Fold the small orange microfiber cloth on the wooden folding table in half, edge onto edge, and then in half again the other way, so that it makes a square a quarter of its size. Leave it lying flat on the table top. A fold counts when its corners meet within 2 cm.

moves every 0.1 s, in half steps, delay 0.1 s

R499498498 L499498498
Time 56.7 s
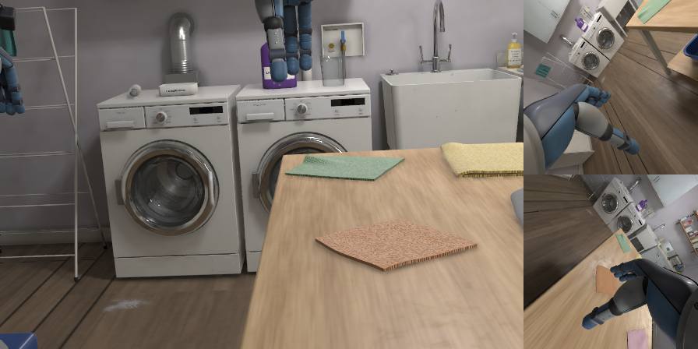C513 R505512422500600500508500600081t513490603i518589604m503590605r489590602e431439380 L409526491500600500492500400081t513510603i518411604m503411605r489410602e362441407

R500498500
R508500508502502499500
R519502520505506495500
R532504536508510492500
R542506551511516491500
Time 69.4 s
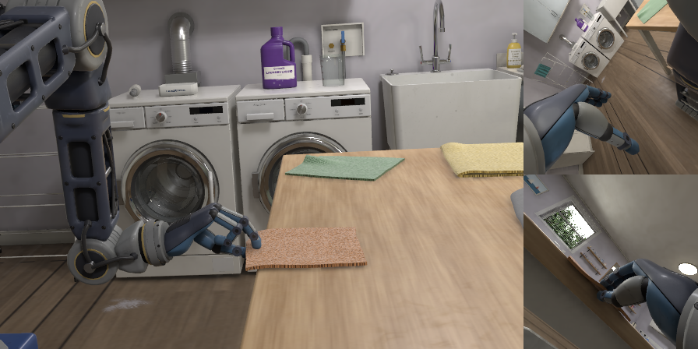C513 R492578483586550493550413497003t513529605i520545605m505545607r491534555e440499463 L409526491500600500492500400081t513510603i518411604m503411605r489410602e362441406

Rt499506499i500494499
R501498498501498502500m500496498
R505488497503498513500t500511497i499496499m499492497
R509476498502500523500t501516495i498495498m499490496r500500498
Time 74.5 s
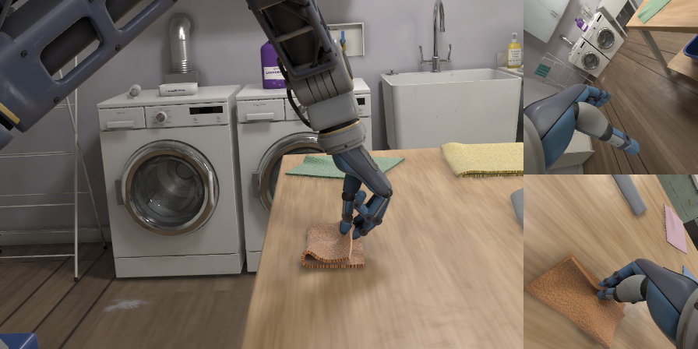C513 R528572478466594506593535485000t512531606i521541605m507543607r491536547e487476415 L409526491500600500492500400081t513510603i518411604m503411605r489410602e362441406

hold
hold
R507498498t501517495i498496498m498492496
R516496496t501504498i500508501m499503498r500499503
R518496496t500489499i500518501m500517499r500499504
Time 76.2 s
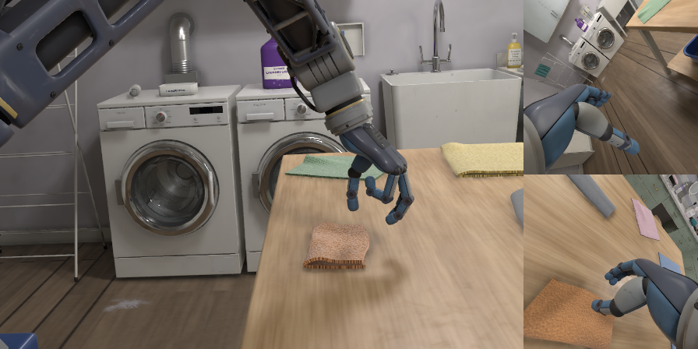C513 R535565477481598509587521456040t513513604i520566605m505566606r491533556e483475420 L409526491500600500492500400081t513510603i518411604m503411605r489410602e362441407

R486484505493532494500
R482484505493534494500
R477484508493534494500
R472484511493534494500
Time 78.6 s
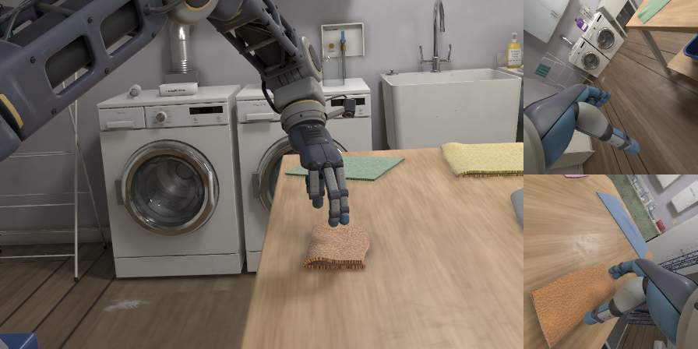C513 R520566479500600499522500402077t513494604i520584606m505584605r491533556e476486439 L409526491500600500492500400081t513510603i518411604m503411605r489410602e362441406

R506530491
R501526496500502500500
R499524498
R499520498
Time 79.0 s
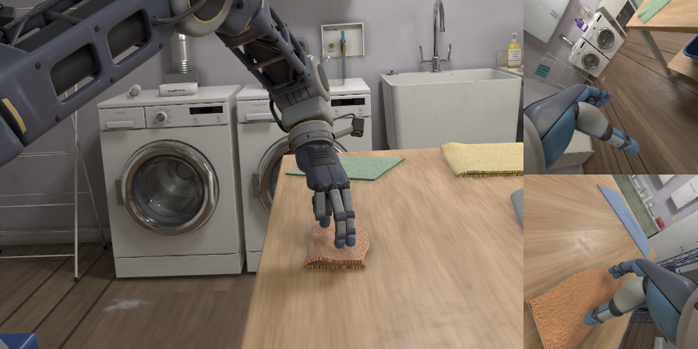C513 R521573477500600499519499402078t513494604i520584605m505584605r491533556e478490439 L409526491500600500492500400081t513510603i518411604m503411605r489410602e362441406

R500512500
hold
R499498498
R499498498
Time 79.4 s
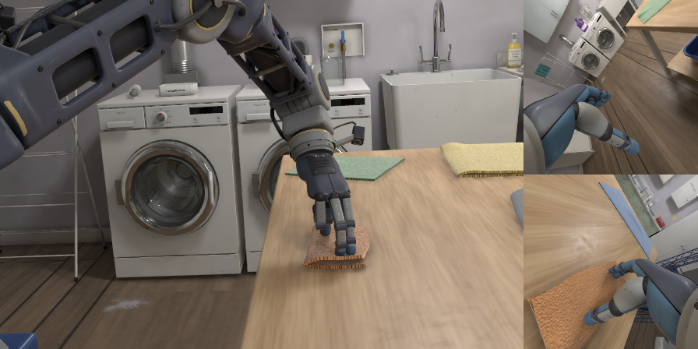C513 R521575477500600499519499402078t512494604i520585605m505585605r491533556e479491440 L409526491500600500492500400081t513510603i518411604m503411605r489410602e362441406

hold
R498500499
R496500501502498499500
R494500500502484501500m501500501
R494500500500470500500i501499500
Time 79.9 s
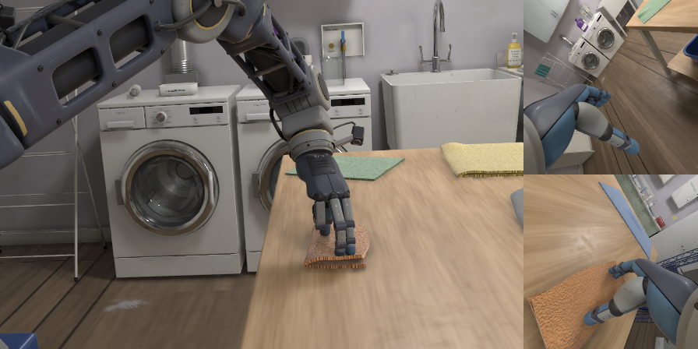C513 R521575477500600500519500402078t513494604i520585605m505585605r491533556e479491440 L409526491500600500492500400081t513510603i518411604m503411605r489410602e362441406

R493500502500462500500t500501500
R491500502500460500500m500499500
R491498502500460500500
R491498502500462500500
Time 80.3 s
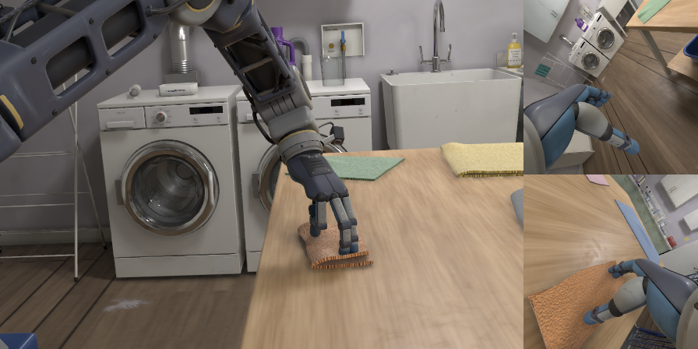C513 R520575478500600500543500410078t513495604i520585605m506585606r491533556e476486438 L409526491500600500492500400081t513510603i518411604m503411605r489410602e362441407

R491500504502462501500i500499500
R491500504502460501500
R489500501500460500500t499499500i499500500
R489498501500462500500
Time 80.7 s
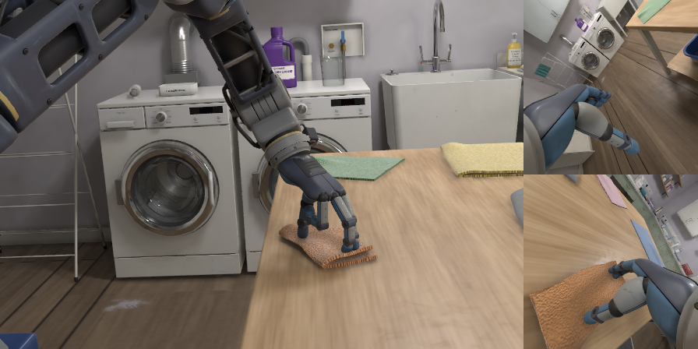C513 R518575479500600500567500426077t513495604i520584605m505584605r491533556e474480436 L409526491500600500492500400081t513510603i518411604m503411605r489410602e362441407

R491500504502462501500e484476491
R491498504502462501500t499500500i500499501e486476490
R489498503500460500500
R489500503500460500500
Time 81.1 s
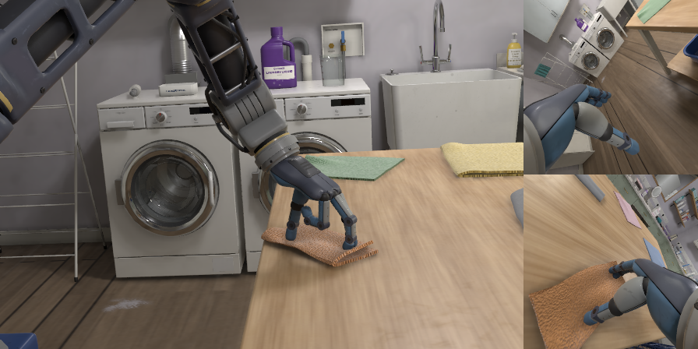C513 R516575480500600500585500448078t513494604i520585605m505585605r491533556e471475434 L409526491500600500492500400081t513510603i518411604m503411605r489410602e362441407

R491500502500462500500
R491500502502462501500
R491500502502462501500
R491498502500462500500
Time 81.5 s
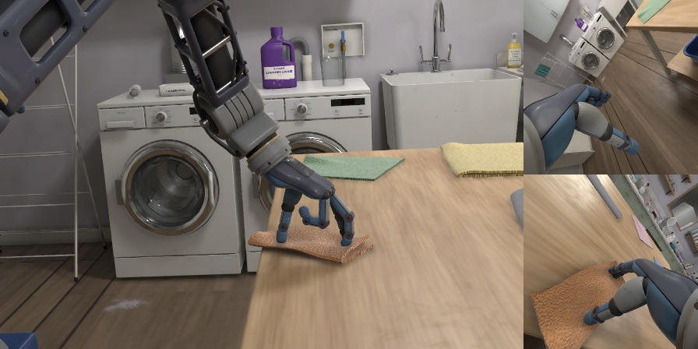C513 R514575481500600500597500474078t513494604i520585606m505585605r491533556e470471431 L409526491500600500492500400081t513510603i518411604m503411605r489410602e362441407

R491500502500460500500
R491500502500460500500i500498500
R493500502500462500500m501499500
R494500500502464501500i501499499
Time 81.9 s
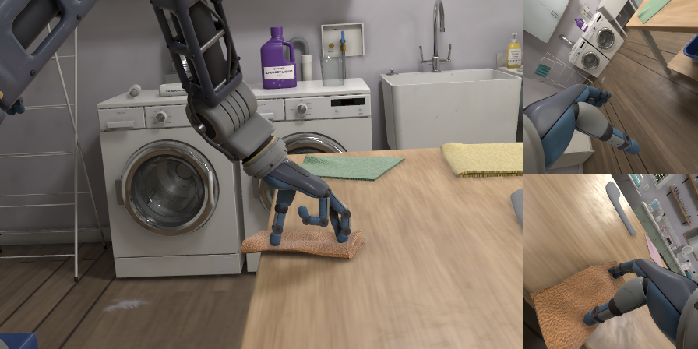C513 R512575482500600499600500503078t513494604i520584606m505585605r491533556e469467428 L409526491500600500492500400081t513510603i518411604m503411605r489410602e362441407

R496498501502470501500
R496496501499478502500
R498488499
R499478498502496501500
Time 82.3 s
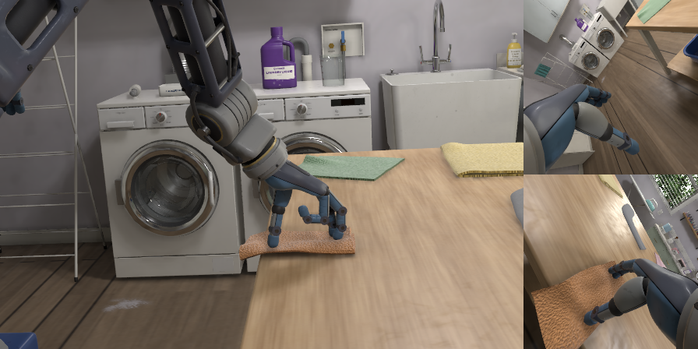C513 R511575482500600500597500525077t512494604i520584605m506584605r491533556e468465425 L409526491500600500492500400081t513510603i518411604m503411605r489410602e362441407

R501478498i499501500
R501486498i499501501m499501500
R500492500
hold
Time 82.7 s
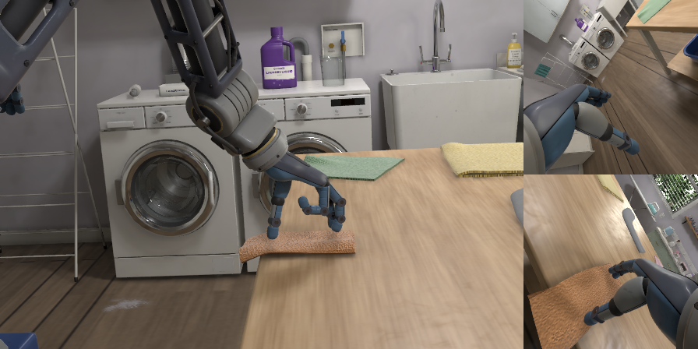C513 R511572482500600500596500527078t512494604i520585605m506584605r491533556e467463423 L409526491500600500492500400081t513510603i518411604m503411605r489410602e362441407

hold
hold
R480488499501508488500t500510500i500490500m500490500
R461478500502516478500t501509502i500497501m500496500r500500499
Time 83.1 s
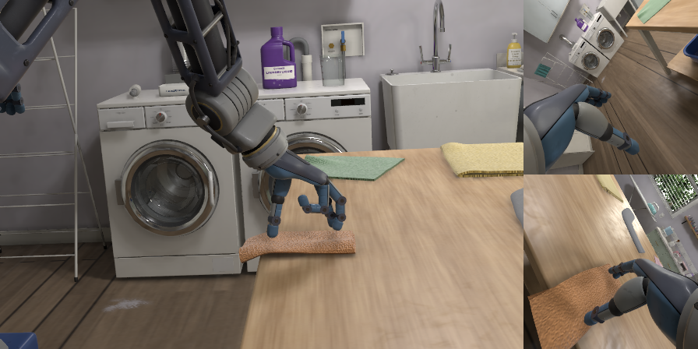C513 R511571482501600500597499526077t512494604i520584606m505584605r491533556e467463423 L409526491500600500492500400081t513510603i518411604m503411605r489410602e362441407

R451476503501518473500t500503500i500499499m500497500
R454482502501520473500t500501499i500500499m500496500
R458486501504520472500t500499499i500494499
R460490502504518472500t500501499i500498499
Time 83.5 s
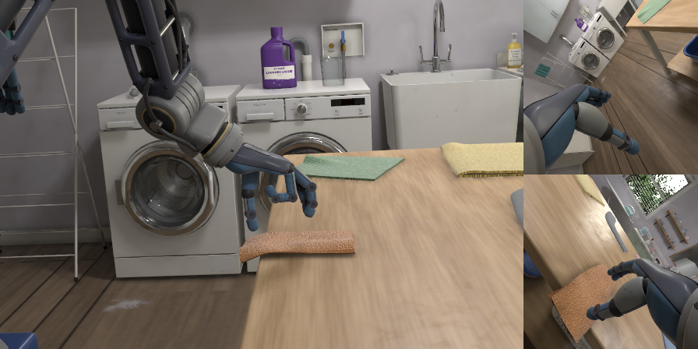C513 R502567483520598500597480512064t512501605i520579606m505577605r491533555e458461428 L409526491500600500492500400081t513510603i518411604m503411605r489410602e362441407

R463494500502518471500t500503500i500497500r500500501
R465496501501518473500t500513500i500495500m500494499r500501500
R468496502503518474500t500502500i500498500m500499500e478528542
R473500501504518472500t501511500i500494500m500495500r500500499
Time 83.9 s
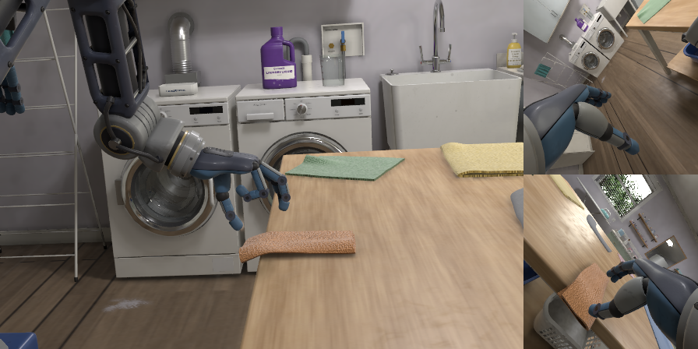C513 R495566483539592498592461499052t513508605i519573605m505572605r491534555e451464436 L409526491500600500492500400081t513510603i518411604m503411605r489410602e362441407

R473506501500512469500t500496500i500501500m500503501r500500501
R473512501497504466500m500502500r500500501
R477518500497500464500
R479524501497500464500
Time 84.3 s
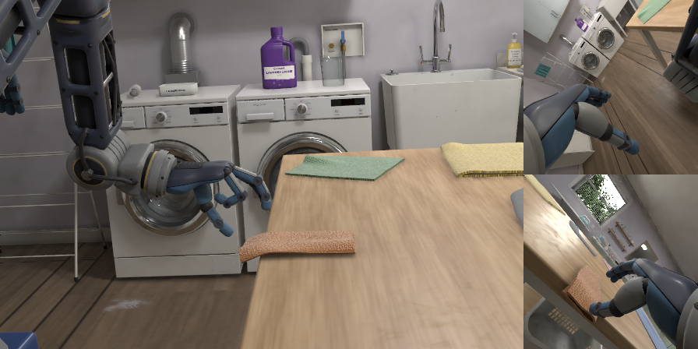C513 R490567484559580495580441493054t513507605i520573605m505573605r491534556e446472446 L409526491500600500492500400081t513510603i518411604m503411605r489410602e362441407

R482528499497500464500
R488528499497500464500e485574548
R496526499498500470500e496568536
R507524498498500477500e498558529
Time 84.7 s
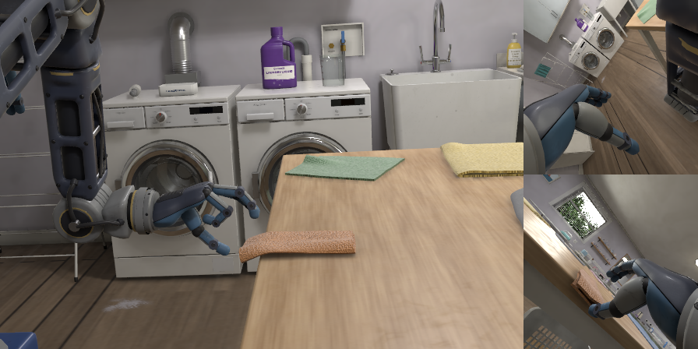C513 R488573484578562493562422495056t512505605i520574605m505574605r491534556e440486457 L409526491500600500492500400081t513510603i518411604m503411605r489410602e362441407

R518522496499500479500
R522522496499500481500
R514514495499498487500
R504502499
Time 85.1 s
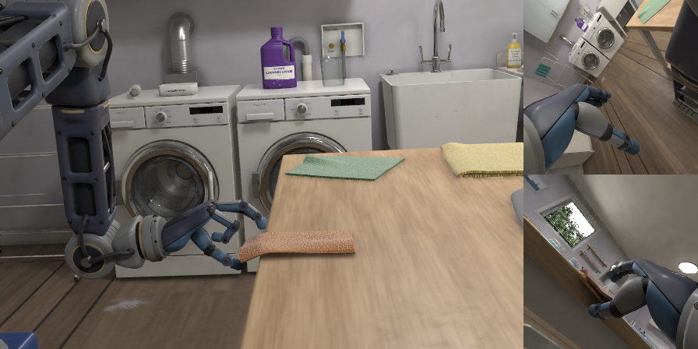C513 R491577484586550492550414496056t512505605i520574605m505574605r491534556e440498462 L409526491500600500492500400081t513510603i518411604m503411605r489410602e362441407

R501498498500500500500
hold
Rt500505500i500495500m500494500
R499496502t500511500i500489500m500488500
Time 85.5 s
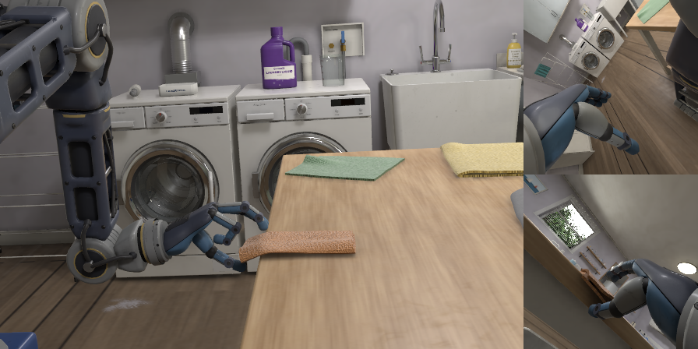C513 R492577484586550493550413496056t512505605i520574605m505574605r491534556e440499463 L409526491500600500492500400081t513510603i518411604m503411605r489410602e362441407

R501496504i500489500m500488500
R501496504t500510500i500488500m500488500
R499498502t500510500i500488500m500488500
Rt500510500i500489500m500490500
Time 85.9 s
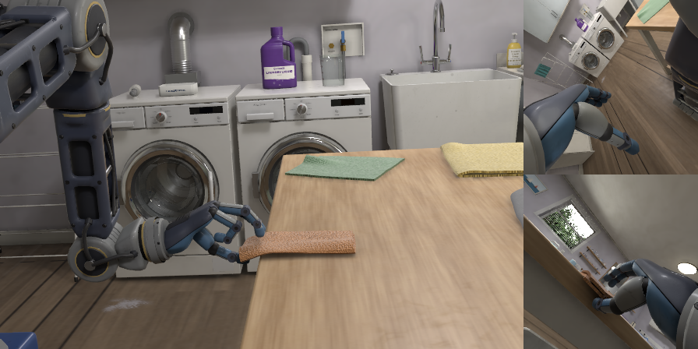C513 R492577485586550493550413496030t513517605i520560606m505559605r491534556e440499463 L409526491500600500492500400081t513510603i518411604m503411605r489410602e362441407

Rt500510500i500494500m500495500
R501496498t500505500i500496500m500497500
Rt500502499
Rt501506498i500495499m500495499r500500499
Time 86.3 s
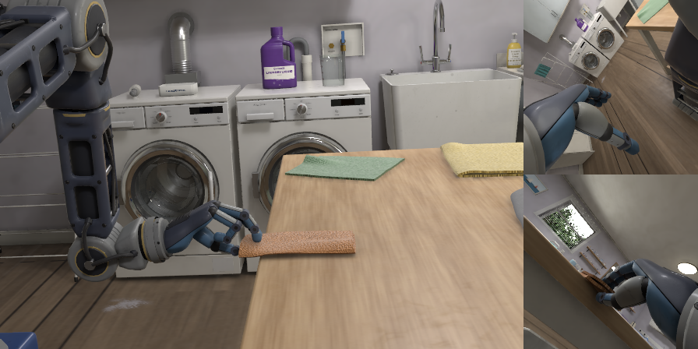C513 R492577485586550493550413496012t513527605i520551606m505551606r491534556e440499463 L409526491500600500492500400081t513510603i518411604m503411605r489410602e362441407

Rt501509497i499493498m500494498r500500497
Rt500507498i499495498
Rt500503499m500498499
Rt500502500i500499500r500500498
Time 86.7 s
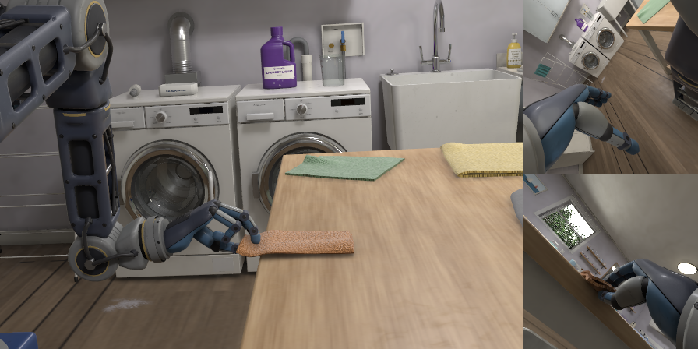C513 R492577485586550493550413496005t513530603i519547605m505548605r491534553e440499463 L409526491500600500492500400081t513510603i518411604m503411605r489410602e362441407

Rt500501500m500499500r500500498
Rt500499500
Ri500499500
Rr500500501
hold
Rt500501500r500500502
hold
R501496498499498502500
R502482499501498513500r500500501
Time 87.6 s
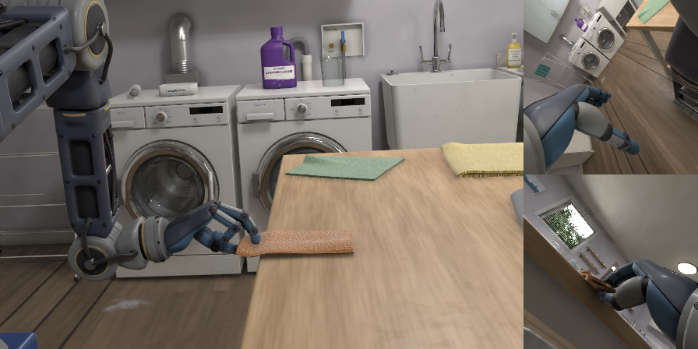C513 R492577485586550493550413496006t513528604i519547605m505548605r491534553e440499463 L409526491500600500492500400081t513510603i518411604m503411605r489410602e362441407

R507468498502500523500
R511462497502500530500
R516464496504500532500t500500501r500500501
R519466497504500532500
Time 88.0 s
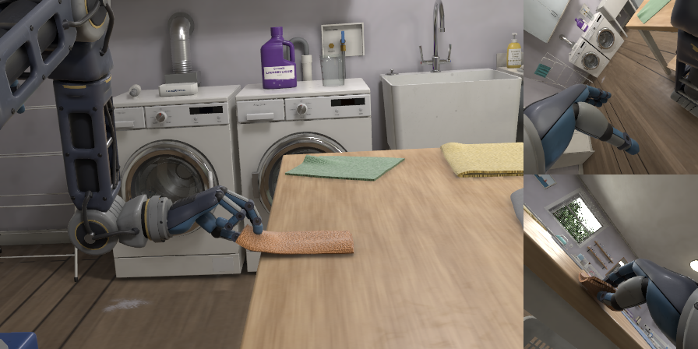C513 R493572485578562494562421496006t513529604i519547605m505548605r491534554e443488458 L409526491500600500492500400081t513510603i518411604m503411605r489410602e362441407

R523468498501502534500
R526470497501502535500t500502499
R530470496503500536500i500499500m500499500
R536472495505500536500
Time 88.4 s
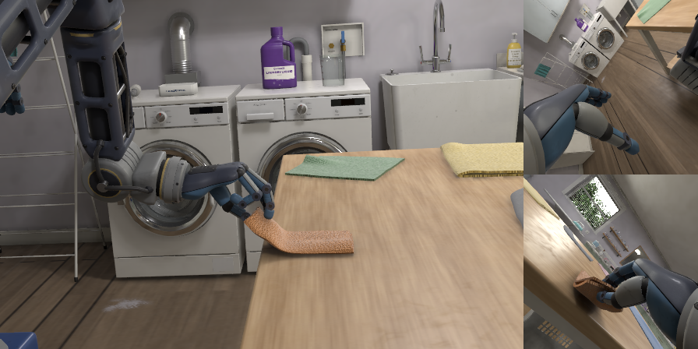C513 R497567485561579495579439494006t513528605i519547605m505547605r491534555e448474447 L409526491500600500492500400081t513510603i518411604m503411605r489410602e362441407

R541474495504500538500
R545476494502500538500e542464439
R545478496503498536500
R530484498502498521500
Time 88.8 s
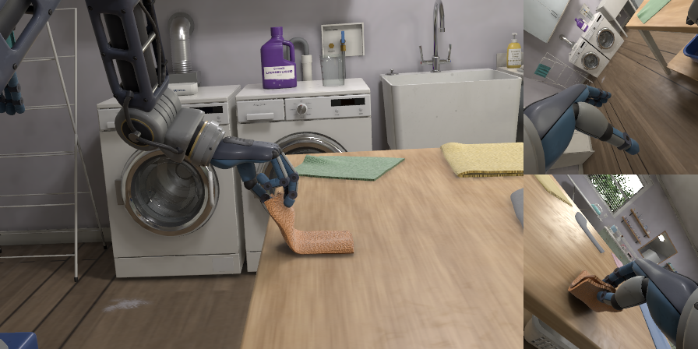C513 R505562484537593497593463493006t513528604i520546605m505547605r491534555e456465434 L409526491500600500492500400081t513510603i518411604m503411605r489410602e362441407

R511492499502500509500
hold
hold
L499498498
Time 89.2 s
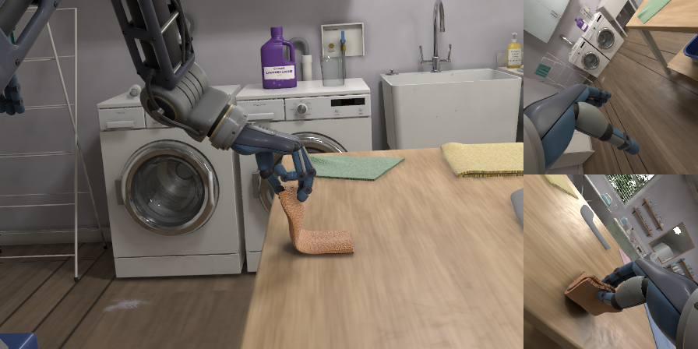C513 R509560484527596498596473493006t513528604i520546605m505547605r491534555e459463430 L409526491500600500492500400081t513510603i518411604m503411605r489410602e362441407

hold
R507500496500500506500
R524502496502500517500
R536502495501498525500
R538504496502498530500
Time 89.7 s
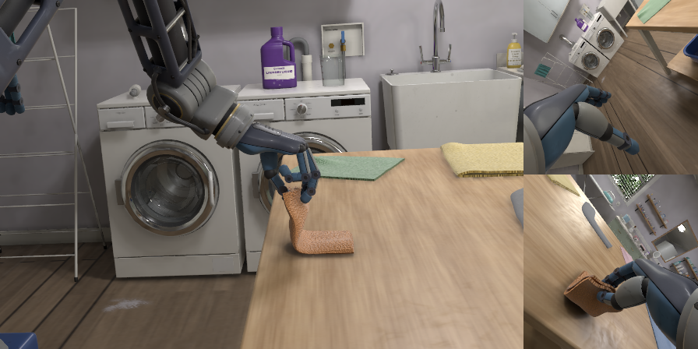C513 R511561483522598498597478492006t513528604i520546605m505547605r491534555e461463428 L409526491500600500492500400081t513510603i518411604m503411605r489410602e362441406

R534506497502498530500
R534508497502498530500
R532508496503498528500
R530510496503500526500
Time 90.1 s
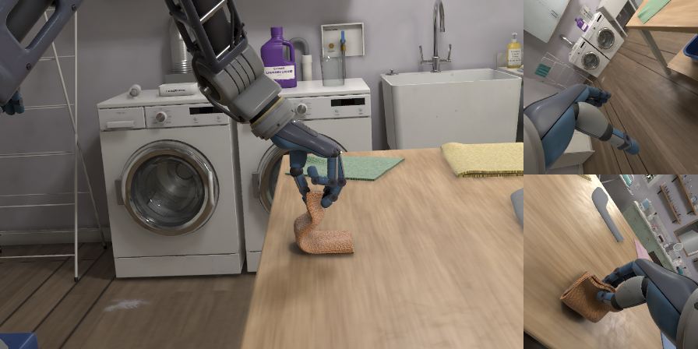C513 R518562483500600500600500494006t513528604i520546605m505547605r491534555e469465423 L409526491500600500492500400081t513510603i518411604m503411605r489410602e362441406

R526510497502500523500
R526514497502500523500
R524514496502500521500
R519514497501500519500
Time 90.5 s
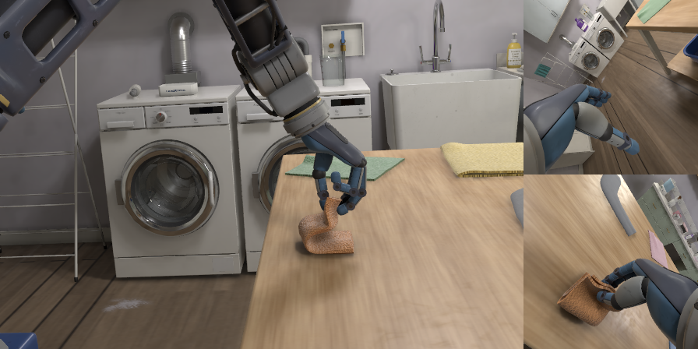C513 R523565483482598501598518494006t513528604i520546605m505547605r491534555e478469419 L409526491500600500492500400081t513510603i518411604m503411605r489410602e362441406

R513512497500500515500
R507506498502500509500
R503500497501500504500
R501500498
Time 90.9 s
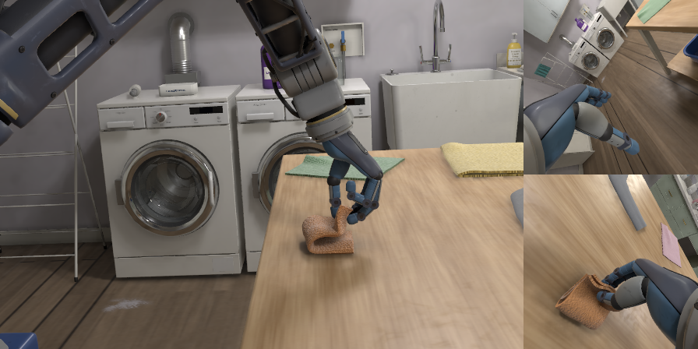C513 R526568483472596502596529494006t513528604i520546605m505547605r491534555e484474417 L409526491500600500492500400081t513510603i518411604m503411605r489410602e362441406

hold
hold
hold
R505496497t500499500i501502500m500501500
R511496497t500492501i501510501m500510501
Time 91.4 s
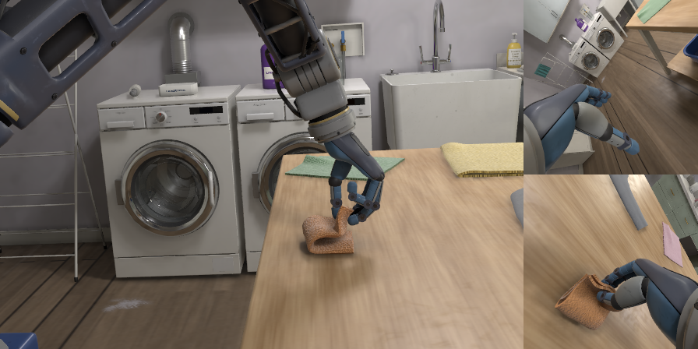C513 R527568483471596502595529494006t513528604i520546605m505547605r491534555e485475417 L409526491500600500492500400081t513510603i518411604m503411605r489410602e362441406

R515496498t500485500i500516500m500519500r500500501
R515496498t500483500i500519500m500519500
R515496498i500514499
R516494496499500502500
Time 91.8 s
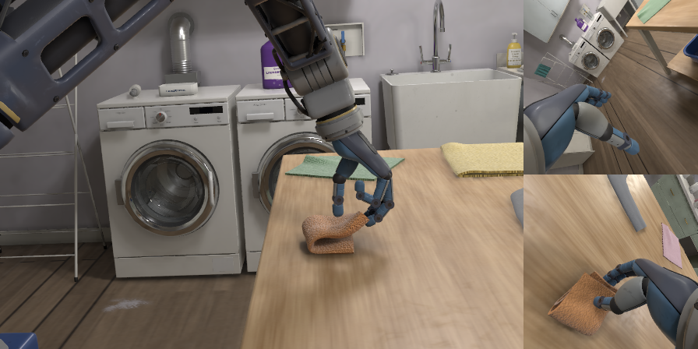C513 R529568482471596502595529494034t513516605i520561606m505563606r491534555e486476417 L409526491500600500492500400081t513510603i518411604m503411605r489410602e362441406

R516494496500500508500
R518494496502500515500
R517494498502500517500
R513494497502500517500
